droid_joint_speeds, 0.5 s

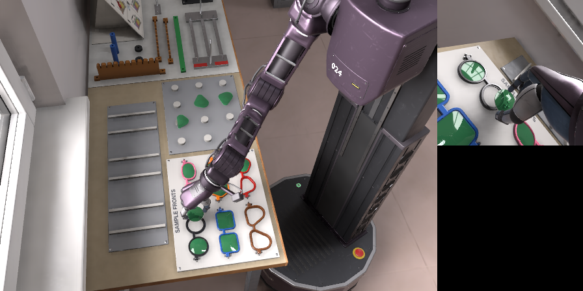R joints 18 8 -35 88 -10 -71 47, 509 -55 37, 2 0 -100, 98 -18 2, 27, tips 13 11 105, 13 65 105, 6 36 59, -9 34 52, -18 33 47. Torso joints 784. Base. Camera 761 428 1119, -32 -48 -82, -83 55 1

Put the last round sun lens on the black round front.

[0.08, -0.06, -0.07, -0.17, -0.02, 0.05, 0.07, 0.85, -0.002, 0.002, 0.000, 0.000, 0.000, 0.000, 0.000, 0.000, 0.000, 0.000, 0.000, 0.000, 0.000, 0.000, 0.000, -0.001, 0.000, 0.000, 0.000]
